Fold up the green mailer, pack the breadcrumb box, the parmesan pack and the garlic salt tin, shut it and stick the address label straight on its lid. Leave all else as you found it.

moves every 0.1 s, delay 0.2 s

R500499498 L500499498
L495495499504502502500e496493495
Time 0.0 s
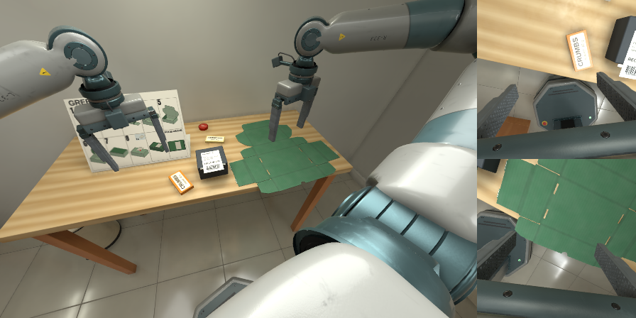C544 R540581366500600500583500556128e617505332 L426583335500600500583500556128e370536275 E466545

L487489501510505504500e489482484
L479483502516508507500
L474479503519509508500e479479470
L472477503521510509500
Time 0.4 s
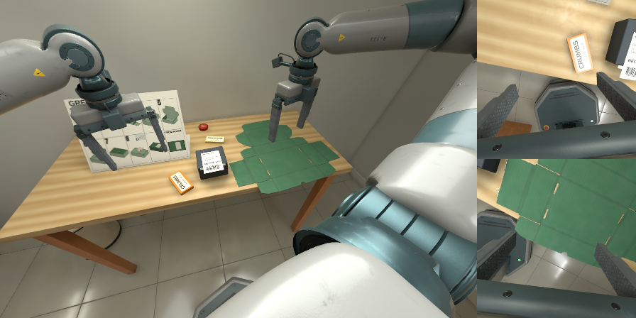C544 R540582366500600500583500556128e617505332 L424582336498600505584499554128e369534273 E466545

L472476504521510509500
L473477504521511510500
L473476504521510510500
R500499499 L473476504521510510500
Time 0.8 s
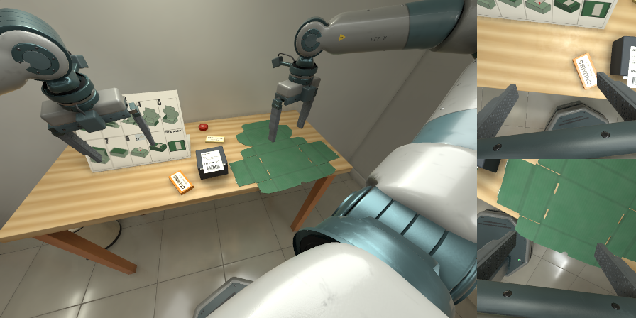C544 R540582366500600500583500556128e617505333 L416575337490596527589497544128e362528264 E466545

L473475503521510509500
L473475503521510509500
L474475503521510509500
L479479502517509508500
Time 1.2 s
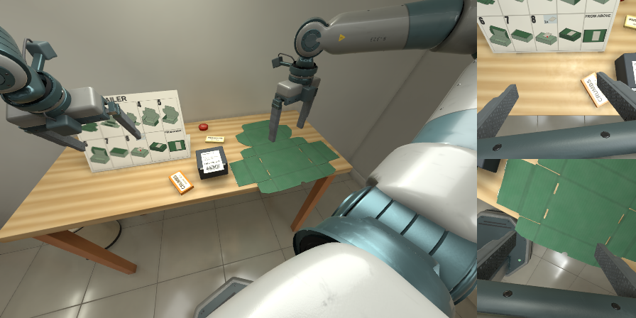C544 R540582366500600500583500556128e617505333 L408568339485586549594498534128e356528254 E466545

L487486500511506505500
hold
hold
hold
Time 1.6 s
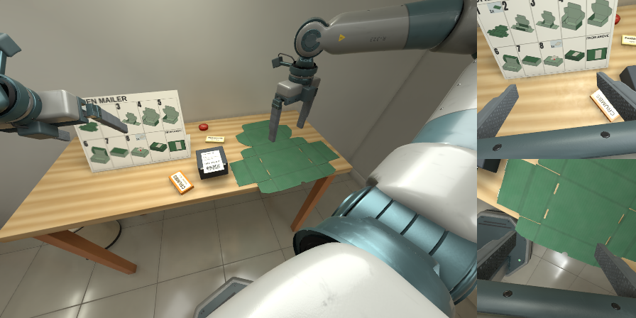C544 R540582367500600500583500556128e618505333 L402562340484575564597500525128e350530244 E466545

L500499499
hold
hold
hold
L500498497
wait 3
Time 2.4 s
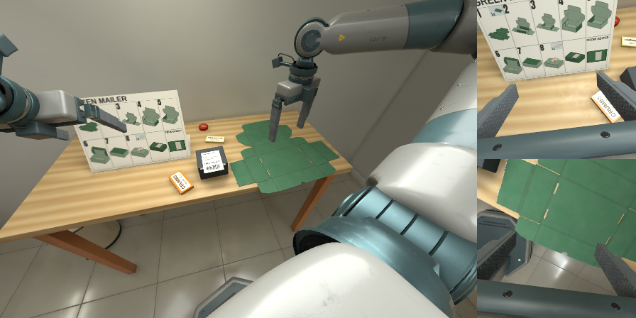C544 R540582367500600500583500556128e617505333 L402562340484574565597500525128e349530243 E466545

hold
E497500
E480500
E451500
E415500
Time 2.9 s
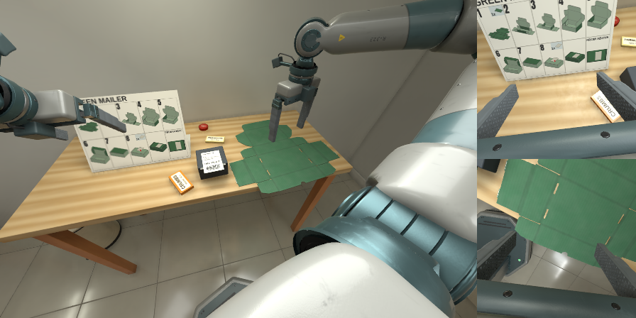C544 R539582367500600500582500557128e617505333 L401561339483574565597500525128e349530242 E465545

E385500
E368500
E367500
E382500
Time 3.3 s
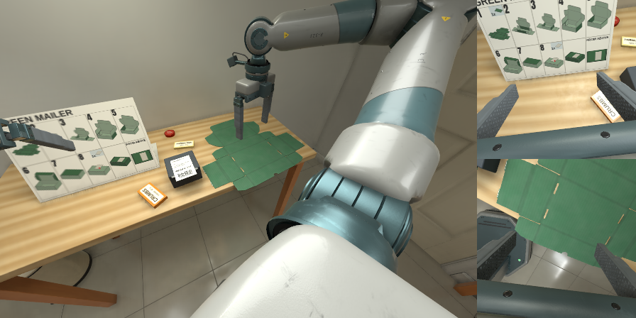C544 R501582373500600500564500577128e585505361 L376561309467574558587500550128e352530202 E450545

E412500
hold
hold
hold
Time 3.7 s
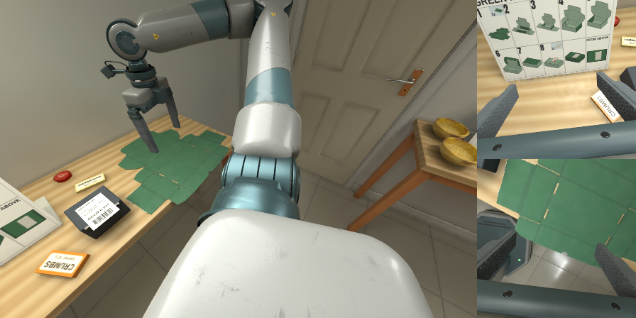C544 R428582354500600500515500599128e506505388 L353561235441574532548500588128e388530131 E419545

hold
hold
hold
hold
B500499499
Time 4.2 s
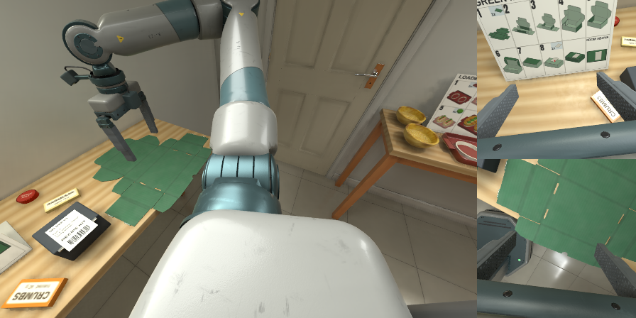C544 R422582351500600500510500599128e498505388 L353561228440574529544500590128e393530125 E416545

B499493497
B498483494
B497472490
B496463486
B495454483
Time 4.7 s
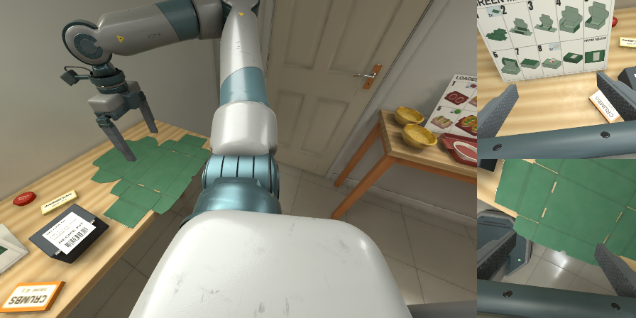C544 R422581351500600500510500599128e499505391 L353562228440574530544499590128e394530129 E416545

B494446480
B492439478
B491435476
B491431474
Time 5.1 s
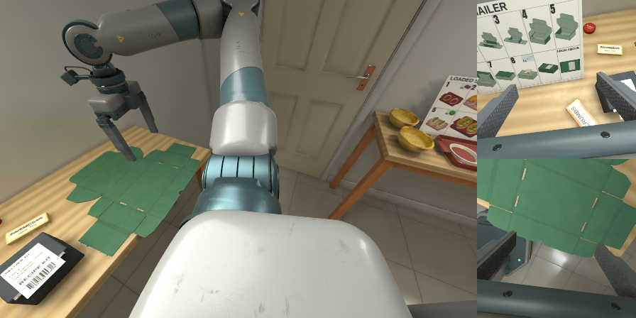C544 R422582351500600500510500599128e500505392 L353562228440574530544500590128e393530130 E416545

B491429472
B491427472
B491428473
B492431474
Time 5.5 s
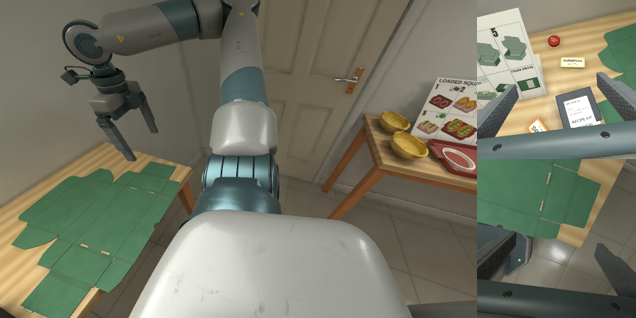C544 R422582351500600500510500599128e498506388 L353561228440574529544500590128e393530125 E416545

B492435476
B493440478
B493447480
B494455482
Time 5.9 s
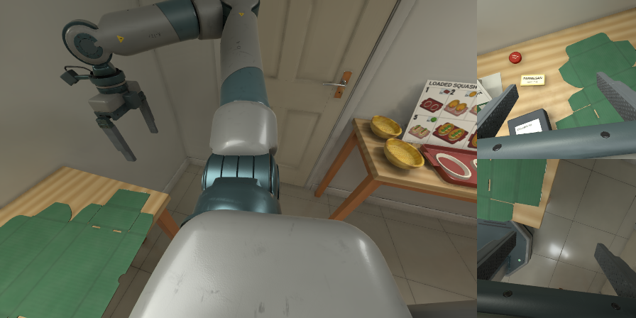C544 R422582350500600499510501599128e499505390 L353561228440574529544500590128e393530128 E416545

B496463486
B497473490
B498483494
hold
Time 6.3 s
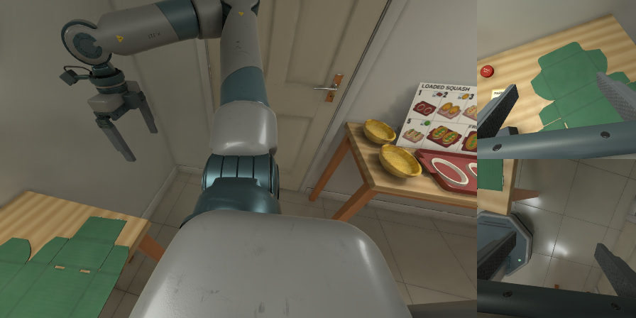C544 R421582350500600499510501599128e498505388 L353561227440574529544500590128e393530125 E416545

hold
hold
hold
hold
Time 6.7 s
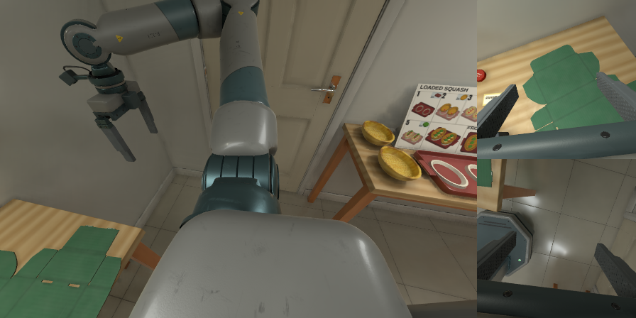C544 R422582350500600500510500599128e497505387 L353561227440574529544500590128e393530124 E416545

hold
hold
hold
hold
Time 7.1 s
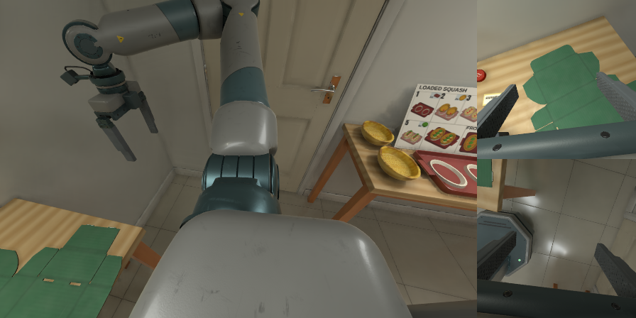C544 R422582351500600500510500599128e498506388 L353561228440574529544500590128e393530125 E416545

E508501
E527502
E557505
E589507
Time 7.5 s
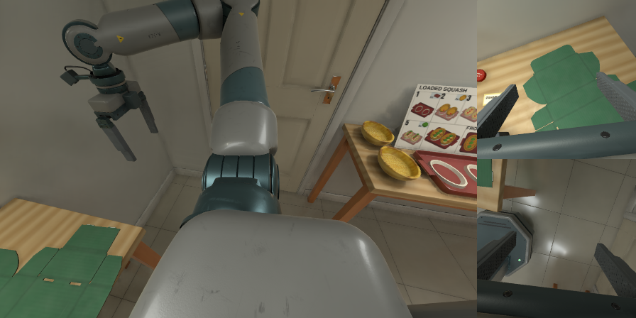C544 R423582352500600500511500599128e500505388 L353561230440574530545500589128e392530127 E417545

L501499499 E619510
E643512
E659513
E665514
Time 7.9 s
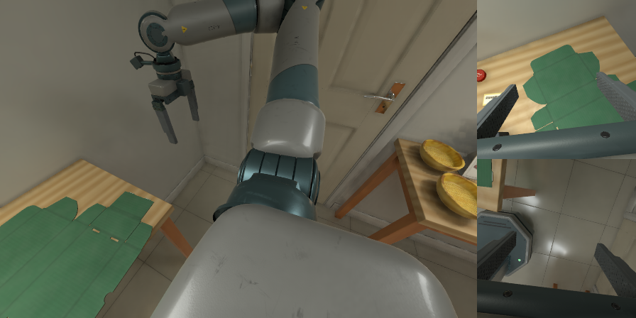C546 R471581371500600500546500589128e555505378 L362561282455574549574500567128e362529172 E438547

E660513
E646512
E624510
E594508
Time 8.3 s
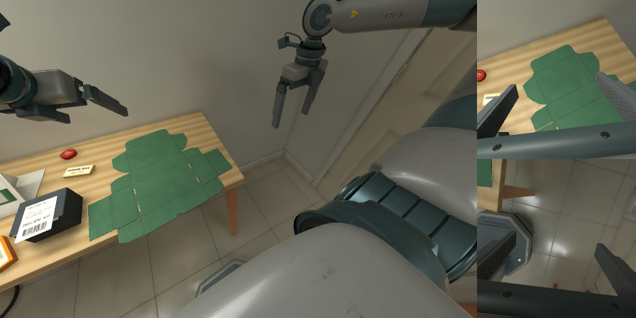C549 R563580358500600500591500541128e634504311 L423560356495574567600500507128e354528270 E476550

E560505
hold
hold
hold
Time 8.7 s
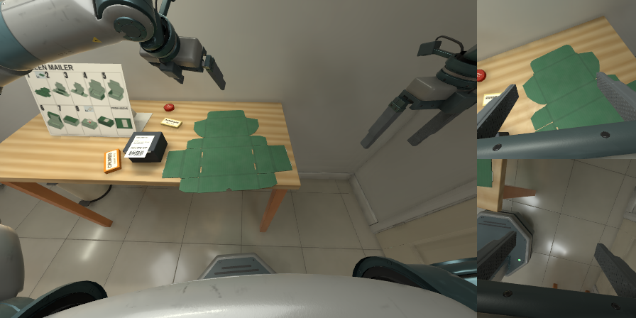C551 R604580326500600500600500505128e653503257 L473559376520574564595500470128e378528321 E498552

hold
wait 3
R499496499 L499496499
R499490499e499490502 L499490499e500492500
R499481499e499482502 L499481499e500484500
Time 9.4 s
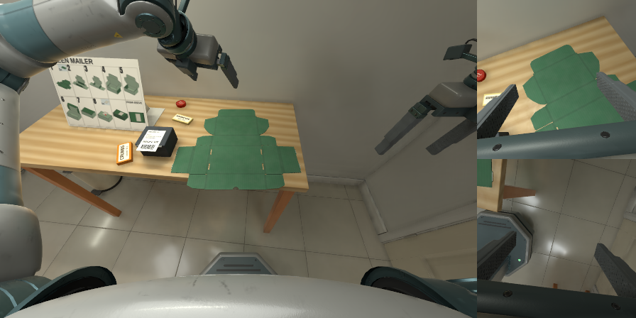C551 R608580321500600500600500500128e654503250 L479559377523574563594500466128e381528326 E500552

R499472499e499474501 L499472499e501475500
R499468498e499471501 L499468498e501472500
R499468498e499470501 L499468498e501472500
R499469498e499470502 L499470499e500473501
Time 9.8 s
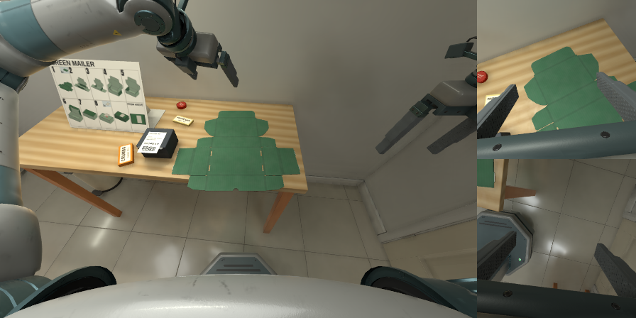C551 R608579321500600500600500500128e653503250 L479558377523574563594500466128e382527326 E500552

R499469499e499469502 L499470499e500472501
R499470499e499469502 L498470499e500472501
R499469499e499469502 L498470499e500472500
R499471499e499471502 L498471499e500473500
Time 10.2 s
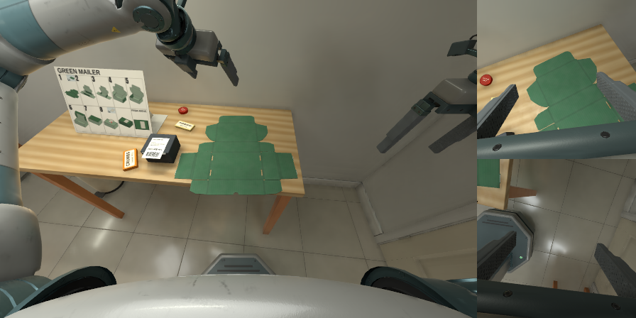C551 R608578321500600500600500500128e653501249 L479557377523574563594500466128e382526326 E500552

R499472499e499472502 L499472499e500474500
R499473499e499473502 L499474499e501475501
R499475499e500473503 L499475499e500476501
R499479498e501474503 L499479499e500478501
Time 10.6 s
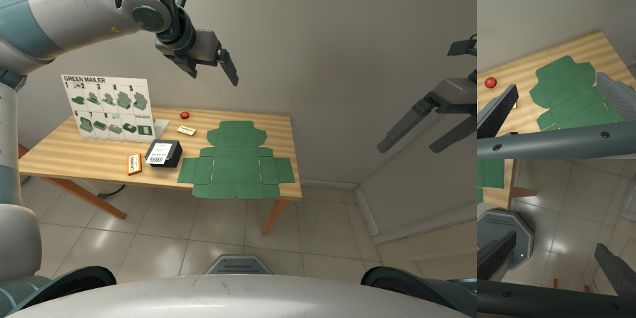C551 R608578321500600500600500500128e653501249 L479557377523574563594500466128e382525326 E500552

R499486498
hold
L499497498
hold
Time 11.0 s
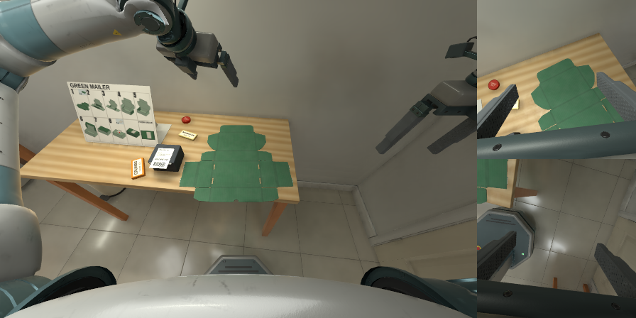C551 R608579321500600500600500500128e654503250 L479559377523574563594500466128e381527326 E500552

hold
hold
hold
hold
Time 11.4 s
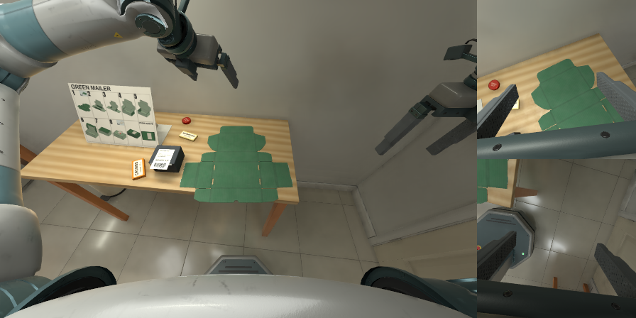C551 R608579321500600500600500500128e654503250 L479559377523574563594500466128e381528326 E500552

B491501500
B477503501
B462505503
B455505503
B458505503
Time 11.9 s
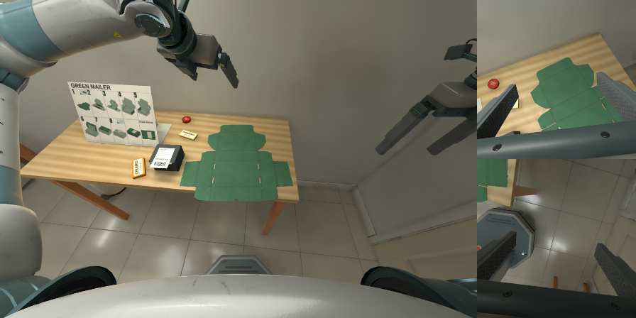C552 R608580320500600499600500500128e653503244 L479560376523575562594500466128e380527320 E500552

B471504502
hold
hold
hold
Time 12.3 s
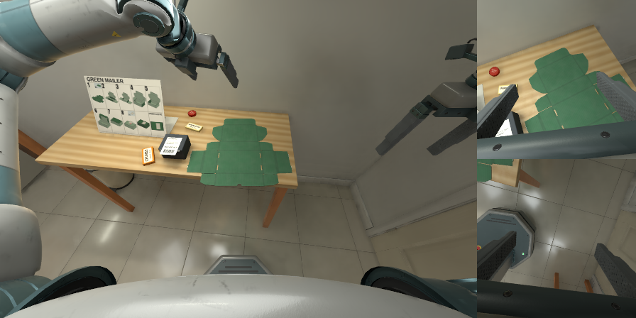C551 R609579322500600501600500500128e654503254 L479558378523574564594500466128e382528330 E500552

hold
hold
hold
hold
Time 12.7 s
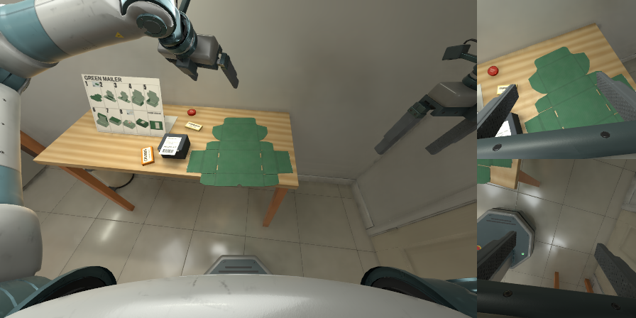C552 R608580321500600499600500500128e654503248 L479560376523575562594500466128e381527324 E500552

hold
hold
hold
hold
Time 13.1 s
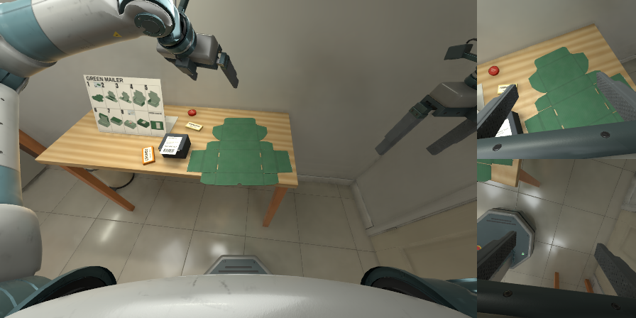C551 R608579322500600500600500500128e654503250 L479559377523574563594500466128e381528327 E500552

hold
L499499498
R498500499500501501500
R496501500500502502500
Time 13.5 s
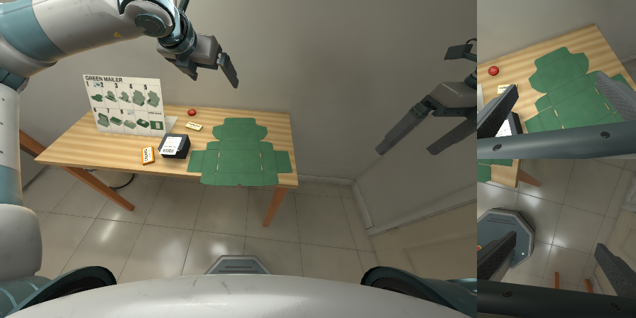C551 R608579321500600500600500500128e654503249 L479559376523574563594500466128e381527326 E500552

R493503500501504504500
R490504500501507506500e502505499
R487505500502510508500
R483507500501513510500e504508497
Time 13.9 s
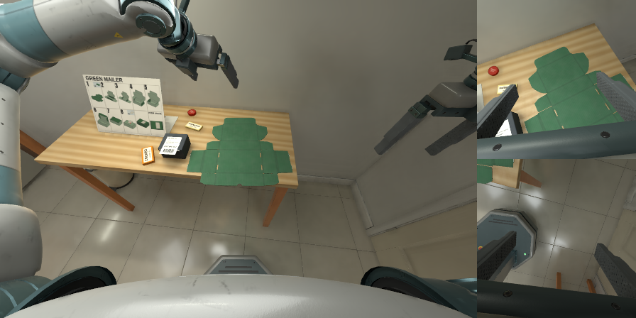C551 R608580321498600500600502499128e654504249 L479559377523574563594500466128e382528326 E500552

R479508502501515513500
R475509503501518516500e507515496
R472509504501520518500
R469508505500523520500e509521493
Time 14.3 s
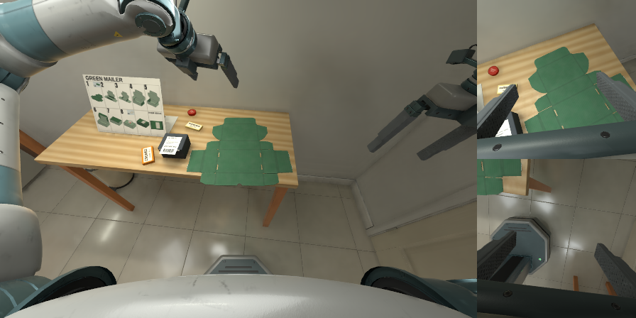C551 R603582322488599502598512487128e655507248 L479559377523574563594500466128e382527326 E500552

R465506506498526523500e509524494
R462504508497528526500
R459502511495530528500e510531495
R457499513493532530500
